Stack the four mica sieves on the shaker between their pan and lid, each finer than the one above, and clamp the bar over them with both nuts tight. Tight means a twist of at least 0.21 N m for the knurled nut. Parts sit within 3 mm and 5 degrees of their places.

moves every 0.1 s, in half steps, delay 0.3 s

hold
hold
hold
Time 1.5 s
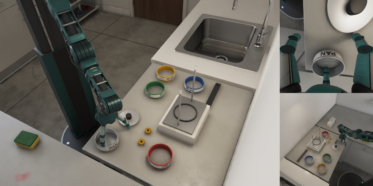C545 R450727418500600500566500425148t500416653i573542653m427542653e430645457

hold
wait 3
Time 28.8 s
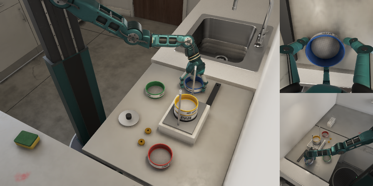C545 R556726488500600500434500575103t500439653i551529653m449529653e481650499

Rt500505500i489494499m511494499
Rt500511500i485491499m515491499
hold
Ri486492499
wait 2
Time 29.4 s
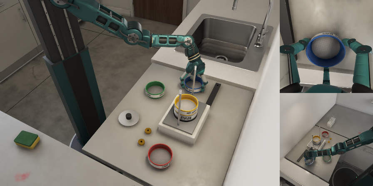C545 R556726488500600500434500575097t500441653i548528653m452528653e481650499

R500490500
R498478498
R485462490500502500500
R468450480498504500500
R452438467498506502500
R443430458500508502500
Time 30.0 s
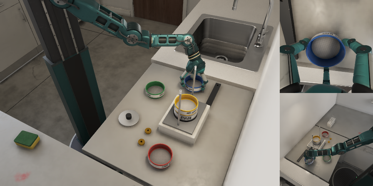C545 R556724488500600500434500575096t500441653i548528653m452528653e480652498

R436428449500510500500
R433428442500510500500
R434428437500512498500
R437430431502512498500
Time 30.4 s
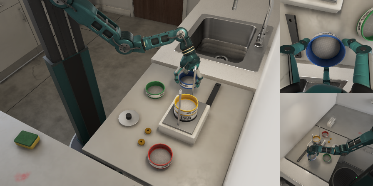C545 R546710481500600499438501578096t500441653i548528653m452528653e471661496

R444436420504514499500
R454442411504514499500
R465448400506514497500
R478456396508516499500
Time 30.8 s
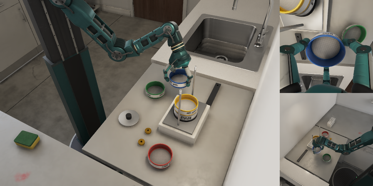C545 R532696468503600500444501583096t500441653i548528653m452528653e462667490

R492470396510518501500
R504482400510520501500
R516494411508524503500
R526502427503528505500
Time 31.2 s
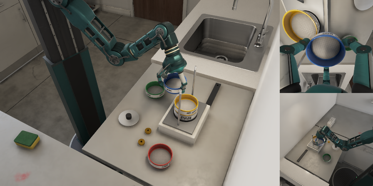C545 R526685445505600506456496590096t500441653i548528653m452528653e464664477

R535510452497532504500
R539514477491534505500
R538514501487528506500
R531514512485520506500
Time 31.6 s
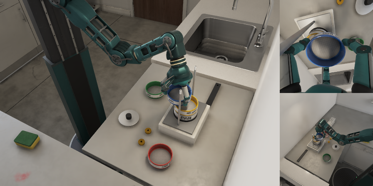C545 R529685430503599510471492595096t500441653i548528653m452528653e469657468

R519510511487512504500
R505502505494504501500
hold
hold
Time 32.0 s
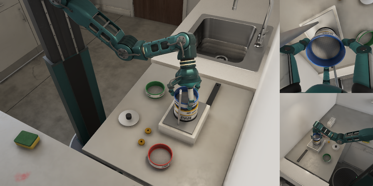C545 R536689429500600501489499599096t500441653i548528653m452528653e475651470

hold
hold
R502502500
R502506500
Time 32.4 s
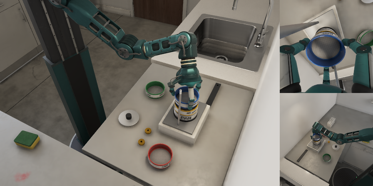C545 R536689429500600500490500599096t500441653i548528653m452528653e476651471

R500508500
R498510500
R500510500
R500510500
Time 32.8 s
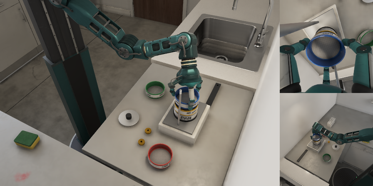C545 R537690429500600500490500599096t500441653i548528653m452528653e476651471

R500510500
R500510500
R500506500
R500502500
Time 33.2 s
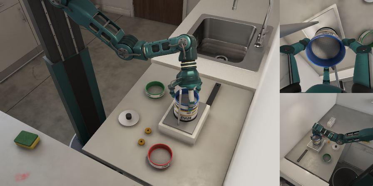C545 R537692429500600500490500599096t500441653i548528653m452528653e476651471

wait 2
R500502500t500504500i493496500m507496500
Rt500501500i500500501m500500501
Rt500499500i501500500m499500500
R500500500t500498500i501501500m499501500
R500490500t500498500i502501500m499501500
R500474500t500497500i502501500m498501500
R500450498500502502500t500494500i507504500m493504500
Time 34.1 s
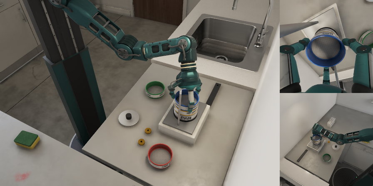C545 R537693429500600500490500599099t500440653i549528653m451528653e475651471

R497428494497506504500t500499500i503502500m497502500
R492416485497508504500t500497499i506503499m494503499
R487414474497506504500t500500499i502501499m498501499
R477422459500506502500t500497500i504502500m496502500
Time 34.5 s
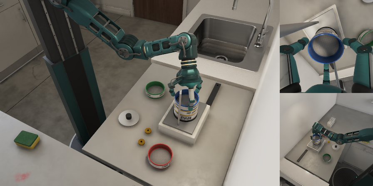C545 R537688429500600500490500600106t500436653i552530653m448530653e477650470

R469436443502506500500t500499500i501501500m499501500
R461458430504504501500t500497500i503501500m497502500
R456480419506502499500
R453506415508502497500t500498500i502501500
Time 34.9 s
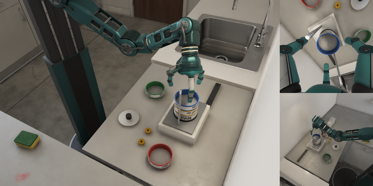C545 R534671424498600498495502600114t500434652i557533653m443533652e480643466

R451528415506500497500
R456556421505498497500
R461576430502496498500
R464592441500492498500
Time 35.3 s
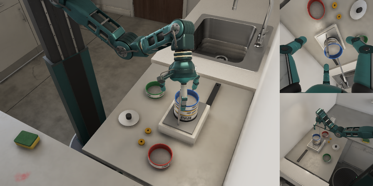C545 R525666408499600502498497600120t500432652i559534653m441534653e477640456

R464600451498490500500
R465604459496488499500
R469604463494488499500
R470606470494488499500
